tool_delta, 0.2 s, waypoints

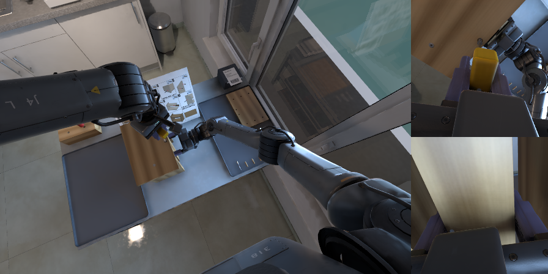R -182 766 214, -92 0 -39, -39 0 92, 74. L -152 545 207, 0 100 0, 60 0 80, 26. Base. Camera 963, 0 94 33, 100 0 0

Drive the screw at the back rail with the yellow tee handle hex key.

R500499501502500500490 L499499505500500502474 B500500500
